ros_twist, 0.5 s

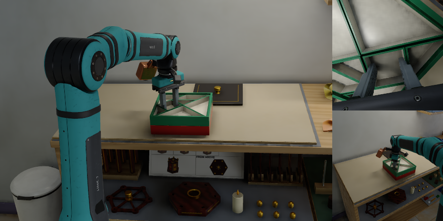R 687 45 875, 0 0 -100, -88 48 0, 42. Camera -607 -612 1556, 80 42 -43, 43 -90 -6

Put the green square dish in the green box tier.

twist: {linear: {x: 0.000, y: 0.000, z: -0.001}, angular: {x: 0.00, y: 0.00, z: 0.00}}
gripper: {position: 0.028}
